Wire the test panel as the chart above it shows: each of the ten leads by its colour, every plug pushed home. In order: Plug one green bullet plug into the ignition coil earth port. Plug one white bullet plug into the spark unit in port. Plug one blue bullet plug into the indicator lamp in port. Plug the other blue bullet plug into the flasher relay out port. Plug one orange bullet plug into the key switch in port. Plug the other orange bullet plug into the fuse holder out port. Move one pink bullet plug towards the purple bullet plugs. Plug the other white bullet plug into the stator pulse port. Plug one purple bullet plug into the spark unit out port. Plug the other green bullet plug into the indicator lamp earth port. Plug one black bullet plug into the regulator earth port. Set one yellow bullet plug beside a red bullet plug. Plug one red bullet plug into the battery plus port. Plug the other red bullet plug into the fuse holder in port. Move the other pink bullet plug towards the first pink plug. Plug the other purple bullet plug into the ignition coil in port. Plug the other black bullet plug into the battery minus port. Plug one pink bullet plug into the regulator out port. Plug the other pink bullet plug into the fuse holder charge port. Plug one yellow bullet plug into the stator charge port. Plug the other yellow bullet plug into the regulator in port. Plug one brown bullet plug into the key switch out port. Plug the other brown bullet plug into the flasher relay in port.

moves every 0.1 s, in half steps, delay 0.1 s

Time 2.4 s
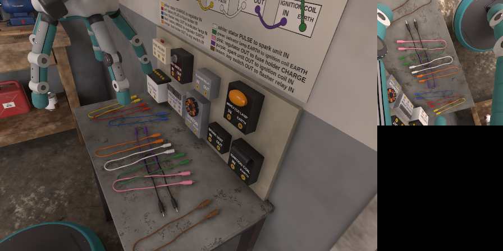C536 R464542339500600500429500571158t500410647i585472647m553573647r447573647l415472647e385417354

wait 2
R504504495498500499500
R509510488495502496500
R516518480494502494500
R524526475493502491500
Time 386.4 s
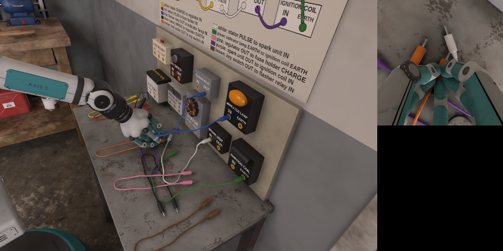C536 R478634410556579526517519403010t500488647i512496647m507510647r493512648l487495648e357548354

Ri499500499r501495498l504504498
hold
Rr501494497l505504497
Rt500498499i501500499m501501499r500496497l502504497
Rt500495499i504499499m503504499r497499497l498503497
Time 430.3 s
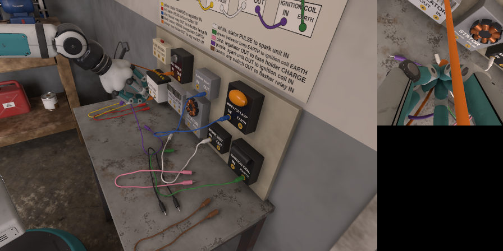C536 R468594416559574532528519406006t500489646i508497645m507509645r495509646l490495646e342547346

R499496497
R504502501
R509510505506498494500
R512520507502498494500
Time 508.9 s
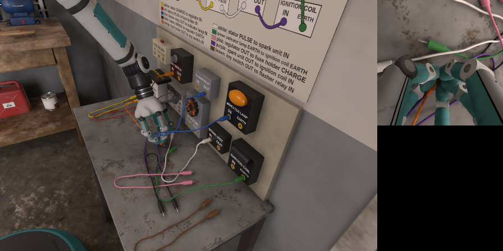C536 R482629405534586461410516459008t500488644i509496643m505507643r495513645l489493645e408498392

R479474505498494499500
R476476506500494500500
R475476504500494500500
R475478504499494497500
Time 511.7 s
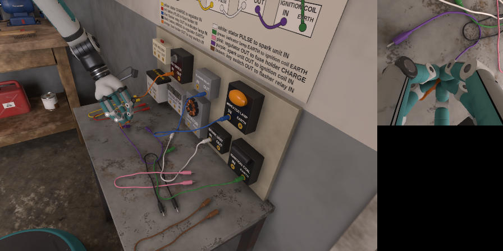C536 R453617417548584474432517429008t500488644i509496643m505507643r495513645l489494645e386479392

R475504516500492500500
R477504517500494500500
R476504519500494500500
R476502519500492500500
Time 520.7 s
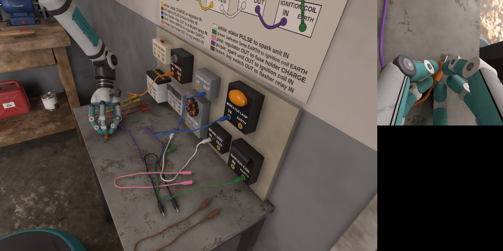C536 R433633419509575435403522513020t500482647i517495647m510514646r490514647l483494647e393503411

R499504497492500499500t500498500r498502500l497499500
R499504497494500500500r498502501
R499506496r497503502
hold
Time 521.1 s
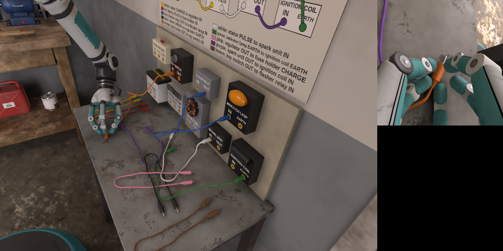C536 R433634419509572431404524512024t500479647i520494647m512517646r490515645l482493645e393506414

R500508494r496504503l496500502
Rr495505503l495500503
Rr494505503l494500503
Rr493506504l493501504
Rr492506504l492501504
Rr491506504l491500504
Rr491506504l490500504
Rr490507504
R498508493t500504500i496501500m498497500r497500502l499501502
R498512493t500505500i495502500m496495500r499498502l502502501
Rt500505500i494502500m497496500r500498502l502502501
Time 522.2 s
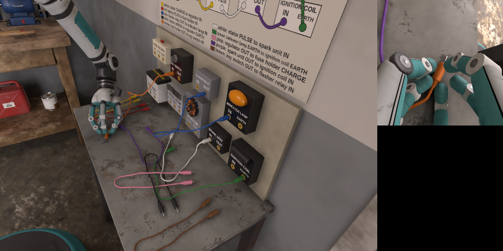C536 R433634420509572431404524512023t500480647i520494647m512517646r491515645l484494646e393506414

R499508491t500505500i494502500m497496500r499498502l502503501
Rt500505500i495502500m497496500r499497502l496501502
Rt500504498i495502497m497496497r499497499l501503499
Rt500507496i490503494m493491494r502492496l507505496
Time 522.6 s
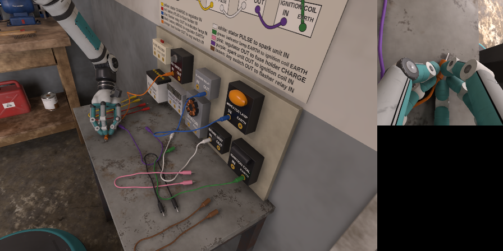C536 R433635419509572431404524512012t500486647i513496647m509512647r496511646l489494646e393507414

Rt500510494i488504492m491489492r504489493l511507494
Ri489503494r504490494
Ri491503495r504490495
Rt500508496
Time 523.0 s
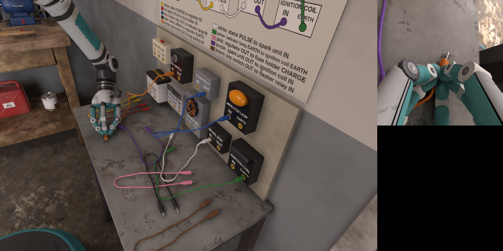C536 R433635419509572431404524512007t500488646i508497644m508509646r496510645l491494645e393507414

hold
R499500496
hold
R499498496
hold
R501496498l510506494
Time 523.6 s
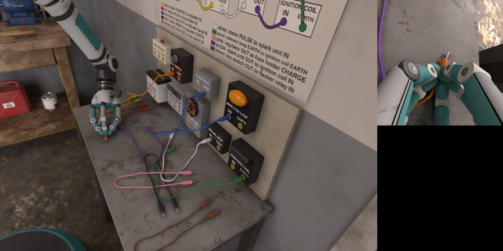C536 R433635419509572431404524512007t500488646i508497644m508509646r496510645l491494645e393507414

R501496498r504490494
R501496498
R501496498
R499494497
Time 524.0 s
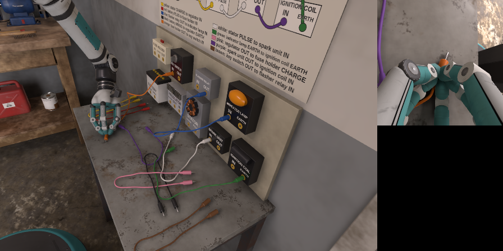C536 R433634419509572431404524512007t500488646i508497644m508509646r496510645l490495645e393507414

R499492497
R499490497
R501490498
R501488498
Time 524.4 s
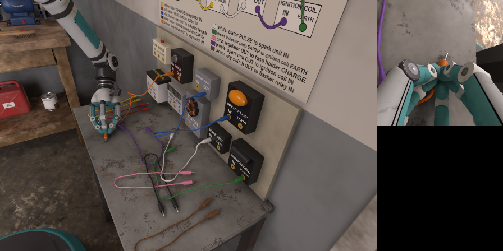C536 R433633419509572431404524512007t500488646i508497644m508509646r496510645l490495645e393505413

R501490498
hold
hold
hold
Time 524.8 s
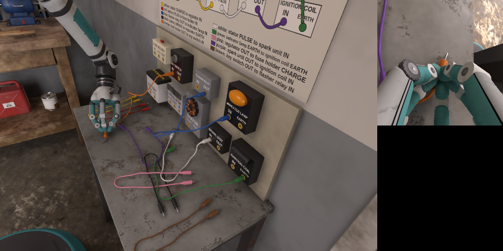C536 R433632419509572431404524512007t500488646i508497644m508509646r496510645l490495645e392504413

R500490500500494500500t500507496i494502496m493492495r503492495l508505495
R499482502498488499500t500508496i492503495m492491494r504490494l509505494
R497478501498488499500l510506494
R497480501498488499500
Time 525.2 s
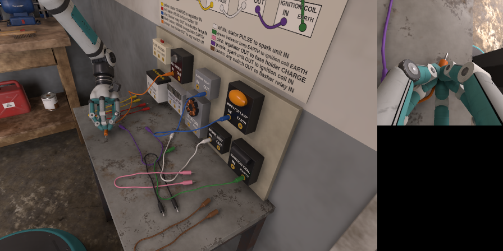C536 R433629420513571431403524506007t500488646i508497644m508509646r496510645l490495645e391503413

R500486500498492499500
Rm492490493
hold
hold
R498492499501494498500
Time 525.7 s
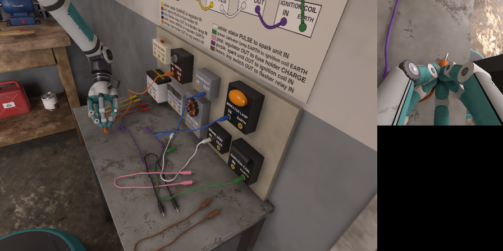C536 R433627420516570431403524502007t500489646i508497644m508509646r496510645l490495646e389501413

R499482502499486497500
R499468504496480499500
R497460508496474499500
R496458511496470499500
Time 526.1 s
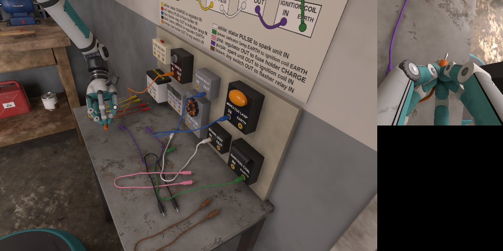C536 R433623421523569432403525493007t500489646i508497644m508509646r496510645l490495646e386498412

R495458513494470498500
R495460513494472498500
R496460516494472498500
R496462516497472497500
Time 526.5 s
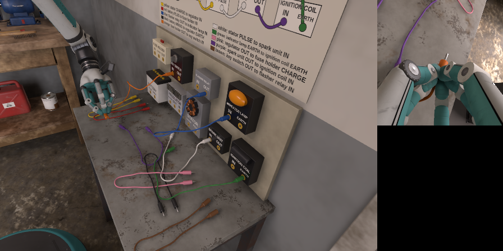C536 R432615424539566436408526470007t500489646i508497644m508509646r496510645l490495646e380491410

R498462516497472497500
R498462516494472498500
R498464516494470498500
R498464516494470498500
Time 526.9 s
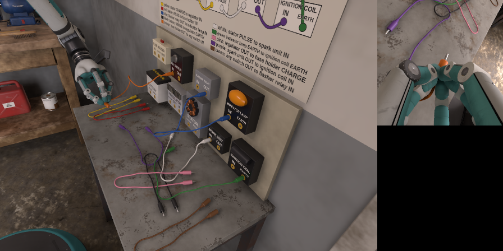C536 R432606429553563444417526450007t500489646i508497644m508509646r496510645l490495646e374485408

R500462517496472499500
R505466517496472499500
R510470519495472496500
R515472523495472496500
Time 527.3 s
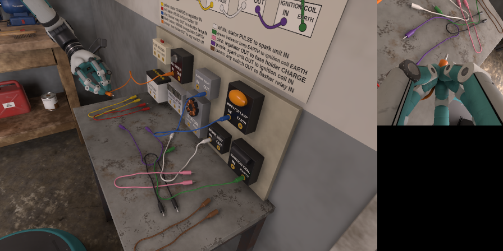C536 R433599433565561455430525432007t500489646i508497644m508509646r496510645l490495646e369480404

R517472523496470499500
R519474524496470499500
R519474524497472497500
R518476526495472496500
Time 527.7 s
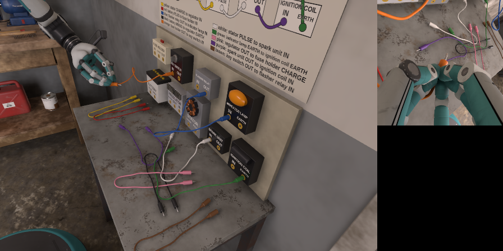C536 R437593439575558468448523418007t500489646i508497644m508509646r496510645l490495646e367476400

R519476524494472498500
R519474524496470499500
R519474524496470499500
R517474523497472497500
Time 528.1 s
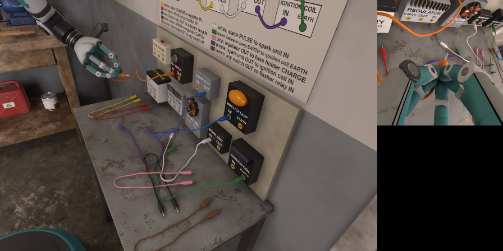C536 R441588446581556483467520408007t500489646i508497644m508509646r496510645l490495646e366474396

R522476523497472497500
R529486521496470499500
R534494517496470499500
R537496515495470496500
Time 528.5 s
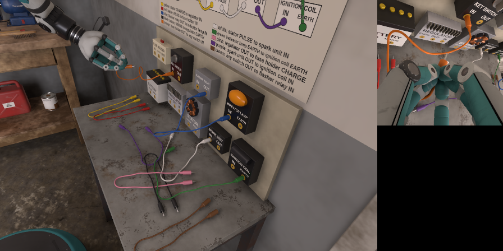C536 R447583452584554500488517402007t500489646i508497644m508509646r496510645l490495646e367471392

R537496515497470497500
R535498515496472499500
R534498517496472499500
R536498517496470499500
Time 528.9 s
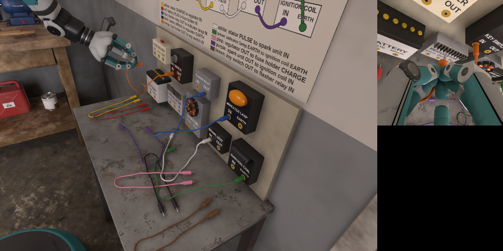C536 R455583457583553516510514401007t500489646i508497644m508509646r496510645l490495646e371471390

R537498515496472499500
R536498513497478497500
R533498514499484497500
R527498514500492500500
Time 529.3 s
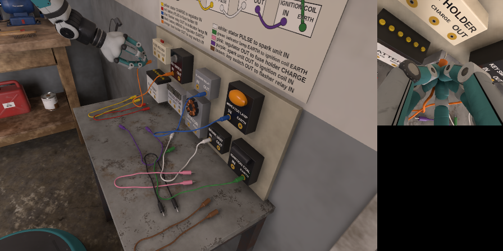C536 R463583461579553531530510405007t500489646i508497644m508509646r496510645l490495646e375472389

R518498509
R509498503
hold
hold
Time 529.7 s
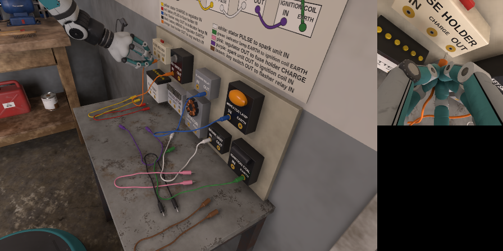C536 R467584464578553533533510406007t500489646i508497644m508509646r496510645l490495646e378473389

R499498496
hold
hold
hold
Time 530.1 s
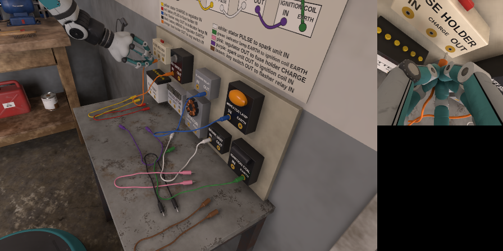C536 R467583464578553533533510406007t500489646i508497644m508509646r496510645l490495646e378473389

hold
hold
R503496499499500502500
R504496499496502505500
